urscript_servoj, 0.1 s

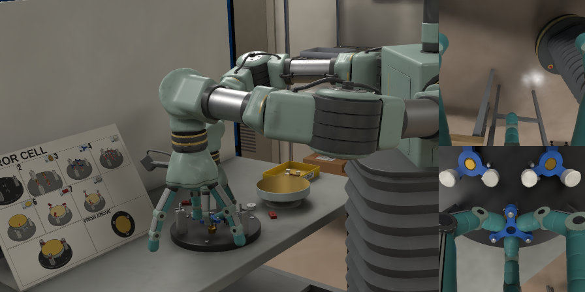R joints 92 30 -110 95 -114 85 82, 516 -149 49, 0 0 -100, -74 67 0, 16, tips 0 -16 132, 13 7 132, -14 8 132. L joints 103 46 -97 90 -118 113 -83, 535 285 213, 0 0 -100, 0 -100 0, 142, tips 0 82 147, 71 -41 147, -71 -41 147. Torso joints 430. Base. Camera 491 1294 647, 0 -96 -27, -100 2 -6
servoj([1.6100, 0.5204, -1.9173, 1.6561, -1.9933, 1.4760, 1.4394]) # right
rq_move(227) # right
set_thumb([0.000, -0.016, 0.132]) # right
set_index([0.013, 0.007, 0.132]) # right
set_middle([-0.014, 0.008, 0.132]) # right
servoj([1.8059, 0.7967, -1.6955, 1.5766, -2.0542, 1.9695, -1.4432]) # left
rq_move(0) # left
set_thumb([0.000, 0.082, 0.147]) # left
set_index([0.071, -0.041, 0.147]) # left
set_middle([-0.071, -0.041, 0.147]) # left
set_torso([0.430])
set_base([0.000, 0.000, 0.0000])

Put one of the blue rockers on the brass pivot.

servoj([1.5899, 0.5201, -1.9198, 1.6493, -2.0077, 1.4581, 1.4475]) # right
rq_move(253) # right
set_thumb([0.000, -0.014, 0.131]) # right
set_index([0.010, 0.004, 0.130]) # right
set_middle([-0.011, 0.005, 0.129]) # right
servoj([1.8061, 0.7971, -1.6954, 1.5774, -2.0543, 1.9696, -1.4428]) # left
set_base([0.000, 0.000, 0.0003])
